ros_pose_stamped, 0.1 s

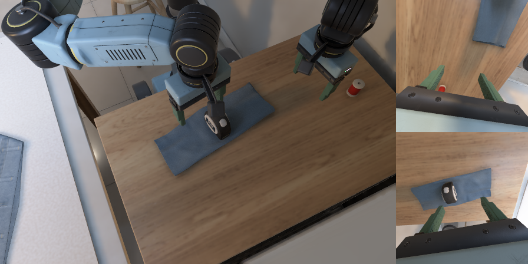R 497 -159 135, 0 0 -100, 15 -99 0, 85. L 525 110 95, -1 0 -100, -99 -13 1, 80. Camera 792 -274 685, -40 14 -90, 42 91 -4
right_pose: {position: {x: 0.4972, y: -0.1586, z: 0.1353}, orientation: {x: 0.997, y: 0.078, z: -0.002, w: 0.002}}
right_gripper: {position: 0.0850}
left_pose: {position: {x: 0.5252, y: 0.1103, z: 0.0948}, orientation: {x: 0.752, y: -0.659, z: -0.002, w: 0.002}}
left_gripper: {position: 0.0802}

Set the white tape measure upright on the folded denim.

right_pose: {position: {x: 0.4972, y: -0.1833, z: 0.1406}, orientation: {x: 0.997, y: 0.078, z: -0.003, w: 0.003}}
left_pose: {position: {x: 0.5249, y: 0.1105, z: 0.0943}, orientation: {x: 0.752, y: -0.659, z: -0.002, w: 0.002}}
